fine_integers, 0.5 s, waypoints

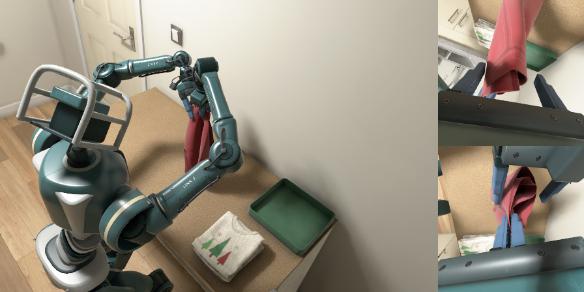R 478 -29 380, 13 14 -98, 96 24 16, 4. L 506 10 344, -14 -69 -71, 98 -1 -18, 87. Base. Camera -205 -701 1097, 56 48 -67, 70 -71 9
47782,-2875,38007,19041,24595,3035,417,50566,1020,34435,17748,18834,-8946,8732,0,0,0

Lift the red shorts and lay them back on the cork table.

47754,-2899,38059,19054,24582,3046,0,50561,997,34451,17784,18863,-8822,5517,0,-9,0
